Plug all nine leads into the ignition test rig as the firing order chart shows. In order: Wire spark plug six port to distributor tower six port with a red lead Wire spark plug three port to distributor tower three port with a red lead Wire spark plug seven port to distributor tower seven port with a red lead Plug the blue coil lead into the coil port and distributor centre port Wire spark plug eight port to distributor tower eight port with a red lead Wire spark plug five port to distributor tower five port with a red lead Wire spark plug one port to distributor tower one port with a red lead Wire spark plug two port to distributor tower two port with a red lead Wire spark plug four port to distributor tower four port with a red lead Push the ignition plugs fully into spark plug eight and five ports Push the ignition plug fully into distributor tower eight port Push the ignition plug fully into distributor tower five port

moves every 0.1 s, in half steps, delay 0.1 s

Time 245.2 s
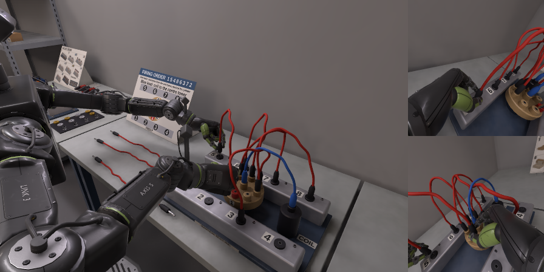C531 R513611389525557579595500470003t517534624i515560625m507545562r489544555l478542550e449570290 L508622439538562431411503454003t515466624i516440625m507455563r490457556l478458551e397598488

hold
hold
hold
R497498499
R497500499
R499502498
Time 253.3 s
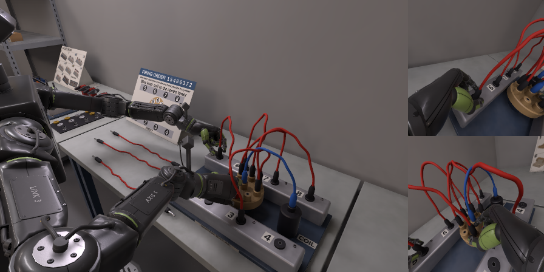C531 R514621389525560576595498470014t515526624i515567625m507544569r490542561l478539556e451573292 L509626438538562431411503454011t517472624i516435625m507456566r490458558l478459552e396601487

R494496496m500500502r500498504l500500502 L495496503m499500506l501501505
R492490488m500500502r500499504 L492488511t499500500i499500500m499500505r500500504e497488513
R488482481m500500502l501500502 L486478518i499499500m500499503r500500502l500501503
R485468470497498499500m500500502 L478466522503500501500m500500502r500500502l500500502
R482454460494496496500m500500502 L472456520504500504500m500500501l500500502
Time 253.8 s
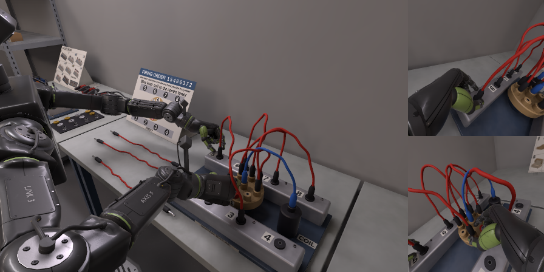C531 R512618386525560576595498470013t515527624i515567625m507543571r490540565l479540559e449571290 L507624440538562431412503453012t515472625i515434625m506457573r490459564l479461558e395600489

R481442456488492495500m500500502r500500501l500499501 L462444514509498509500m500500501r500500502
R482438460481488494500m499500502 L454436507515496513500r500501501
R480444478473484491500 L440438514520494517500
R476454501471482490500e486486494 L428448526520492519500
R472472525471482490500m500500501 L423470547521492521500
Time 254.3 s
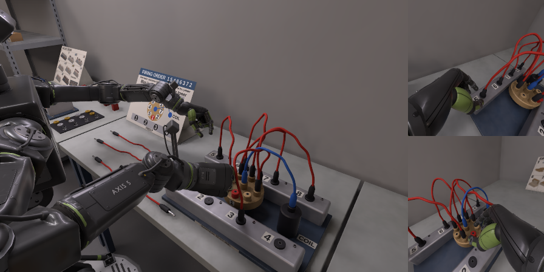C531 R507603377521573565598486483013t515527624i515567625m506543573r490540566l478539560e437559283 L492608446533576443414499449012t515472625i515433625m507457574r490460566l479461559e390588500

R473488545471482490500 L422488563524494522500e463456543
R475506557469482491500 L424502573524494522500e458462541
R477514562468482489500 L428508576522494522500e454466538
R481518565470482488500 L429512577522494522500
R483518564471482490500 L429514577524494522500
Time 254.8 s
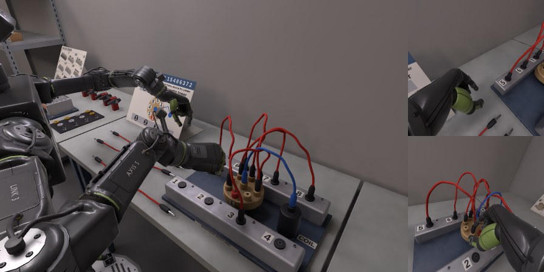C531 R501605389519586547597476504013t515527624i515567625m506543574r490540566l478539560e448568289 L474608464521590461418494443012t515472625i515433625m507457574r490460566l479461559e381580509

R484518568468480489500 L428518576524494522500
R484520571470480488500 L428520571522492522500
R483522569471482490500 L430520566521492521500
R484520563473484491500 L433516560520494519500e463486516
R488514548480488492500 L449510545516496514500e472484511
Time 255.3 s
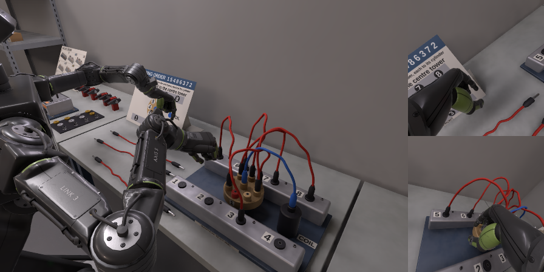C531 R497612409522595523591472531013t515527624i515567625m506543574r490540566l478539560e468587314 L452615486503599484424492435012t515472625i515433625m507457574r490460566l479461559e366575517

R490508529487492495500 L467504528511496508500
R493502512 L482502513504498504500
R497498504499500498500
hold
hold
